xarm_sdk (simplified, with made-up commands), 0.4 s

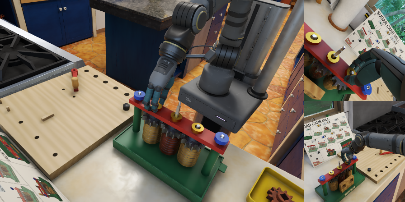R 520 40 157, 0 0 -100, 99 12 0, 21, tips 13 21 105, 17 54 105, 3 55 105. Base. Camera 846 267 471, -63 -48 -61, -67 74 11
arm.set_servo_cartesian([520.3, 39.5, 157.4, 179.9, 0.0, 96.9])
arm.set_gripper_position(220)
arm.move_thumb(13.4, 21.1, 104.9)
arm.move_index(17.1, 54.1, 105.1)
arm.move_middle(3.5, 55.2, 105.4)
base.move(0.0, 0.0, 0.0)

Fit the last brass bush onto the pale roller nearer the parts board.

arm.set_servo_cartesian([520.3, 39.4, 157.2, 179.8, 0.1, 96.9])
arm.set_gripper_position(200)
arm.move_thumb(13.4, 21.1, 104.8)
arm.move_index(17.1, 54.2, 105.1)
base.move(-0.2, -0.1, 0.0)
